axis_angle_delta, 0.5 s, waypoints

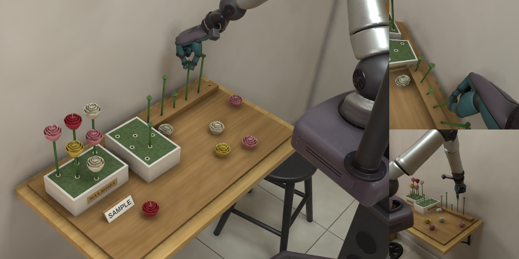R 592 141 946, 0 0 -100, 77 64 0, 0, tips 14 32 125, 17 50 125, 7 44 68, -9 40 61, -21 40 55. Base. Camera -476 985 1848, 58 -49 -65, -59 -80 7

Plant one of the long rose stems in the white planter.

position: 0.0 0.1 3.4; rotation: 0.77 -0.63 -0.03 0.1; gripper: 0.0; thumb: 0.3 0.9 -0.2; index: 0.1 -0.3 -0.1; middle: 0.0 0.0 -0.1; ring: -0.1 0.1 -0.3; little: 0.0 0.1 -0.2
